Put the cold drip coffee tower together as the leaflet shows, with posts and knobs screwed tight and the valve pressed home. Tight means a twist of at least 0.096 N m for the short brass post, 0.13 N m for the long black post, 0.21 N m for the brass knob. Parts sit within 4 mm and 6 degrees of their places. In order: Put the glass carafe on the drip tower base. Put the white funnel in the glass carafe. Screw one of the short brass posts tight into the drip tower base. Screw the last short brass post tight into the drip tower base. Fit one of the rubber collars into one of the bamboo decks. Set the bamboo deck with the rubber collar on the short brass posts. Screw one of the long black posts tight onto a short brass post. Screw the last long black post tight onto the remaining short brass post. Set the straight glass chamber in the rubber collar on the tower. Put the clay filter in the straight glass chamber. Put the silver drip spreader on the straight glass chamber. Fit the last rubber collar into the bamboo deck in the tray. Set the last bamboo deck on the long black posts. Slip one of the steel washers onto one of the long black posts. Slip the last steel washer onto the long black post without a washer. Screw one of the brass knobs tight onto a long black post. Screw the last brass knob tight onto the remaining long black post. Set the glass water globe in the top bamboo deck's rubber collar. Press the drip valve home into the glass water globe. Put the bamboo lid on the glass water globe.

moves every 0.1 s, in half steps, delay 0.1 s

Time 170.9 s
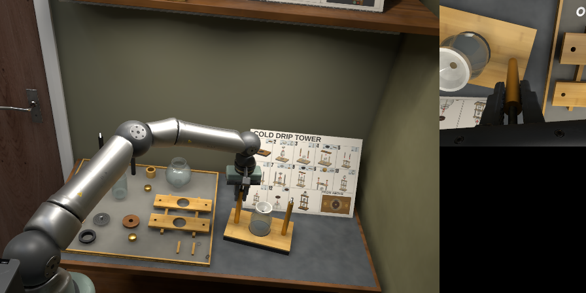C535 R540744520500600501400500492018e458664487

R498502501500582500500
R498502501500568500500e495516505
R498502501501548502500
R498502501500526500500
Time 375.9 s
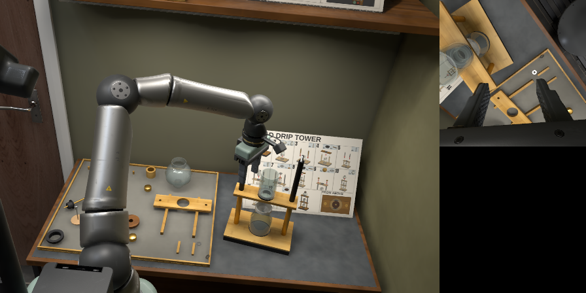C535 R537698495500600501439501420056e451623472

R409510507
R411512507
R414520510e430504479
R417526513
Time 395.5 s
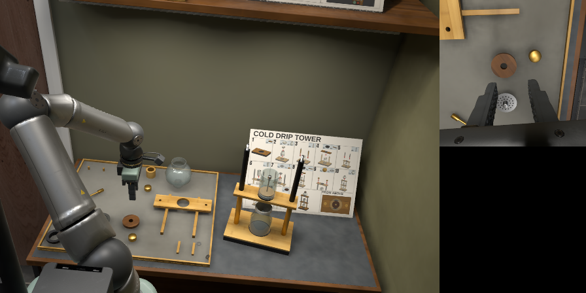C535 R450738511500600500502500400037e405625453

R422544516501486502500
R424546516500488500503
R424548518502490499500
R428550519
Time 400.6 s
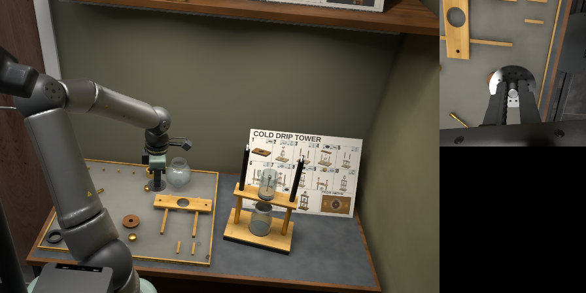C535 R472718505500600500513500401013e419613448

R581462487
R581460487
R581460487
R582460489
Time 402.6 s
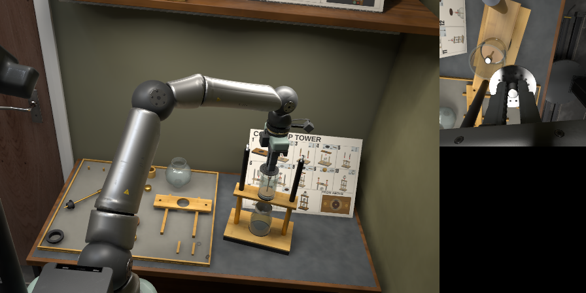C535 R557695505499600500513500401013e474626472

R512526532
R506524521
R503520512
R501512504
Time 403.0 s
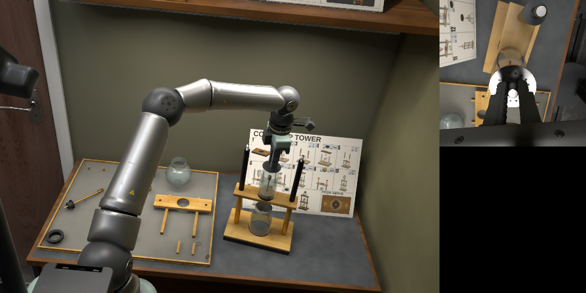C535 R560700514500600500513500401013e479632476

hold
hold
hold
R500502500
R500506500
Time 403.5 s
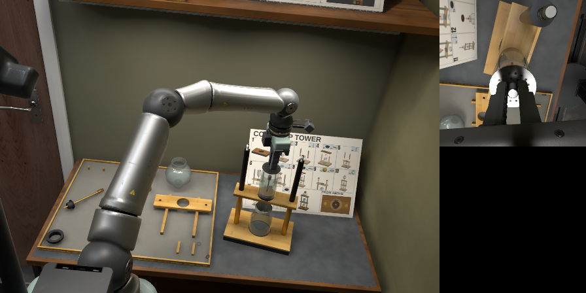C535 R561702515500600500513500401013e479632477

R501512502
R501514502e496510509
R500516500
R498516501
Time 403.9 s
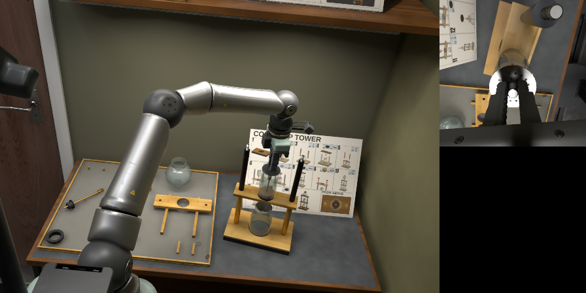C535 R561704515500600500513500401013e479634478

R500512500
R500508500
hold
hold
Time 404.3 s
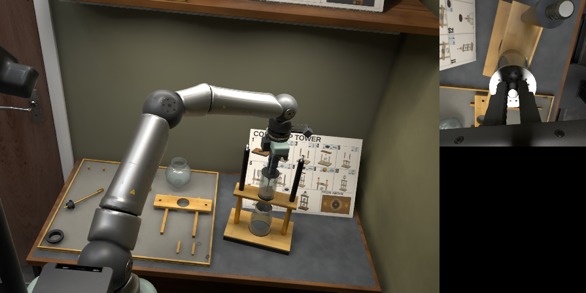C535 R561707515500600500513500401013e478635478

hold
R500500500
R500502500
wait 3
R500502500
R500504500
hold
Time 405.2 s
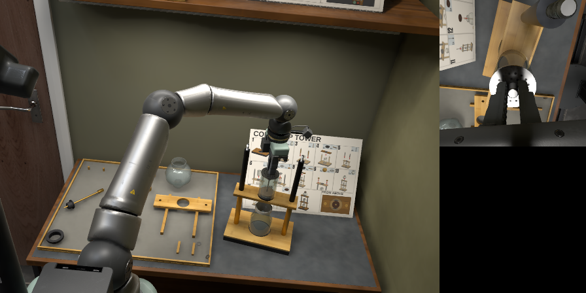C535 R561707515500600500513500401013e478635478

hold
R500502500500500500518
hold
R500500500
hold
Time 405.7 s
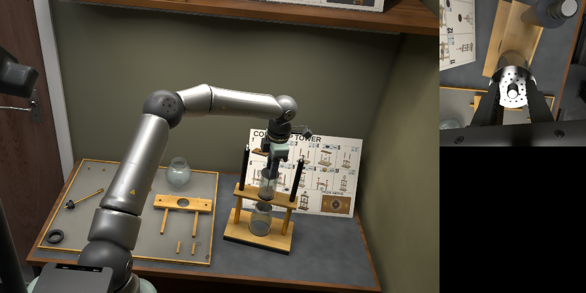C535 R560707515500600500513500401031e478635478

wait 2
R500488500
R500474500
R499460498
R498454492
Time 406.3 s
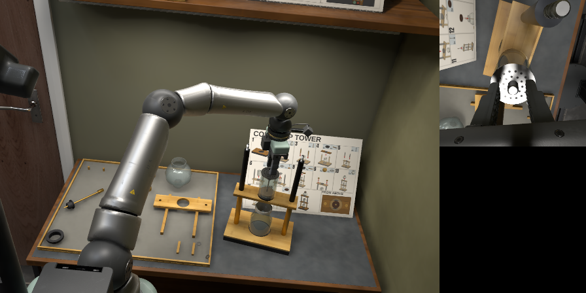C535 R560705515500600500513500401031e478634478

R491460473
R482470455
R471482435
R459492430500500500504e451456469
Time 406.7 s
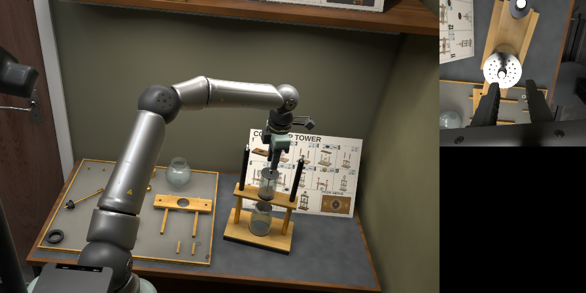C535 R559696509500600500513500401031e475627474

R442502445500502500500
R428508469498504501506
R418512488498506501500
R413514498500506500505e430478479
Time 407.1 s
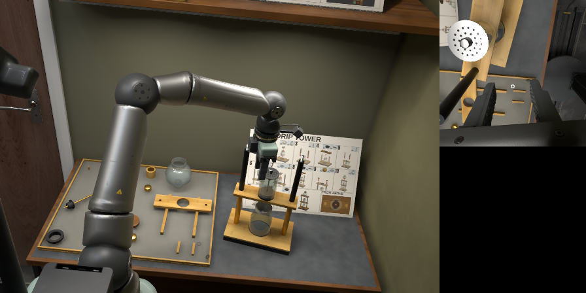C535 R546696498500600501512501401041e463618467

R409516501498506501500
R409518501498506501505
R409520501500506500500
R409520499500506500500
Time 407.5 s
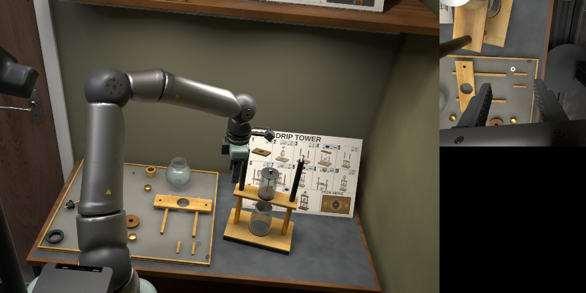C535 R527700497500600500507500400051e448613461

R411526500e442492474
R413532500499502502504
R413536500
R413536498500502500500
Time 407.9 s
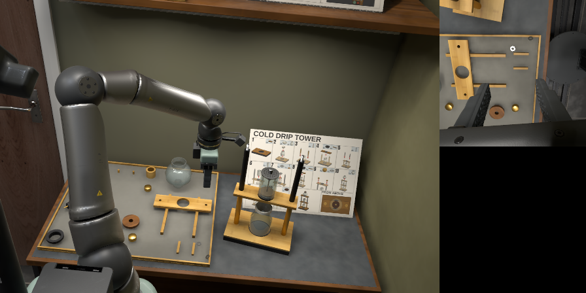C535 R507705497500600500504500400055e435611454

R413534498e446502475
R411534498500502500504
R413534498
R415534497501502502500
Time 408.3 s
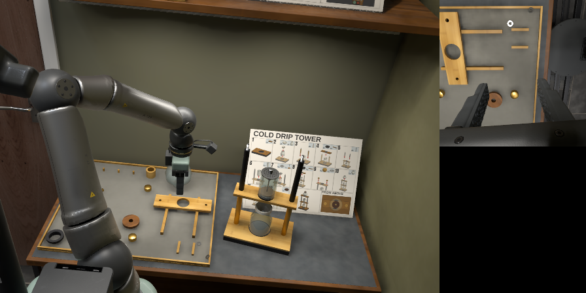C535 R488713497500600500502500400059e424611449

R415534497501504502500
R415534497500502500504e451514478
R413534498500502500500
R413534498
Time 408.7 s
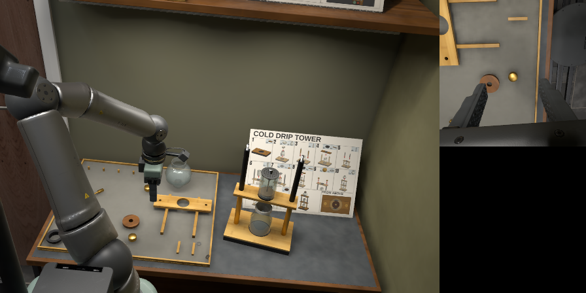C535 R469721496500600500501500400063e414613443

R415534497501502502500
R415536497500502500504
R413536500500502500500e453526479
R413536500
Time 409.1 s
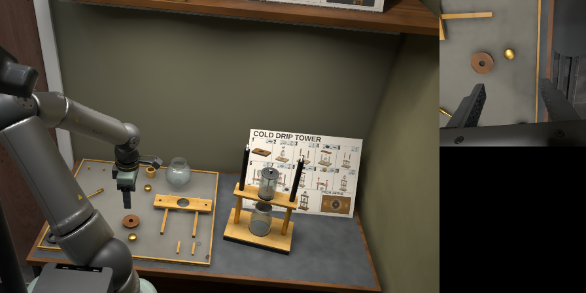C535 R449729496500600500499500400067e404616438

R413536500501502502500
R413534500501502502504
R411534500500502500500e458530480
R413536498500502500500
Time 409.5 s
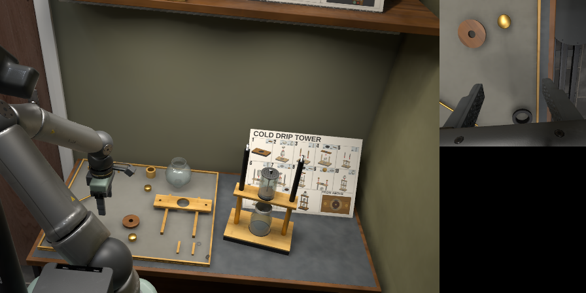C535 R430737496500600501497501400071e395622433

R413536498500502500500
R415534497501502502504e462534481
R413536500501502502500
R415540499
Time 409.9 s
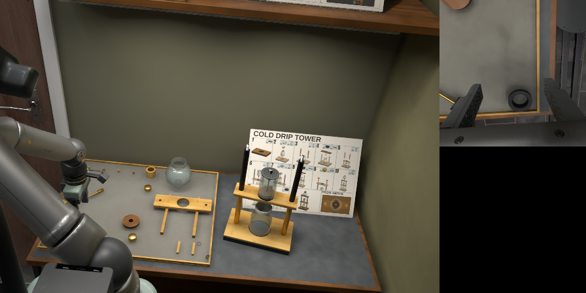C535 R411744495500600500496500400075e385629429

R423546497500502500500
R431550495
R450552499e473542501
R469548500
